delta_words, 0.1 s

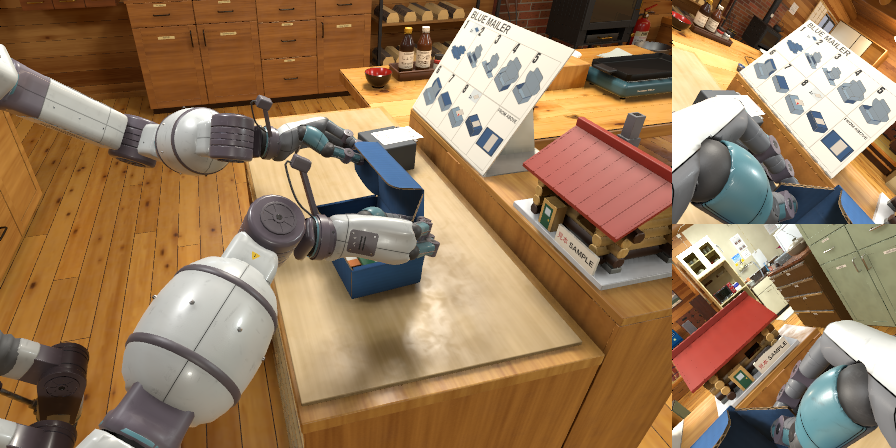R 124 450 643, 53 37 76, 82 0 -57, 0, tips 21 50 152, 28 66 153, 6 70 153. L 40 448 885, 89 37 -27, -29 0 -96, 0, tips 21 -50 152, 31 -66 154, 6 -70 154. Base. Camera 1388, 0 57 82, 100 1 0

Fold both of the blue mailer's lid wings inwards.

R left 6 down 1 away 5 cw 3t504522491i501484493m501491496 L left 2 near 9 ccw 2t505476490i498518491m500509496 B500500500
